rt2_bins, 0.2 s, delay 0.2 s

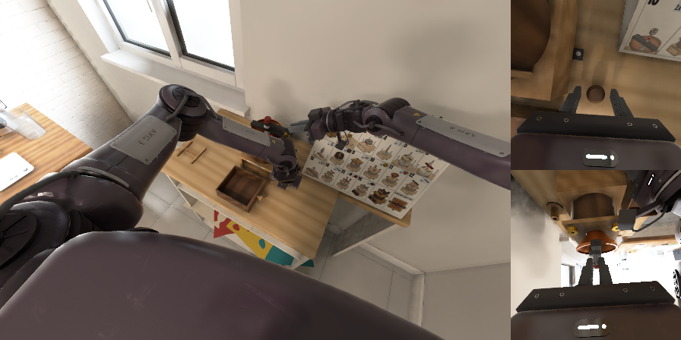R 623 65 258, 15 81 -57, -98 18 0, 10. L 539 37 32, 37 -5 -93, -12 -99 0, 54. Base. Head 20 56. Camera 125 24 714, 52 19 -83, 34 -94 0

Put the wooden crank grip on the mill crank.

0 128 128 128 128 128 128 232 128 128 128 128 128 128 207 128 128 128 128 128
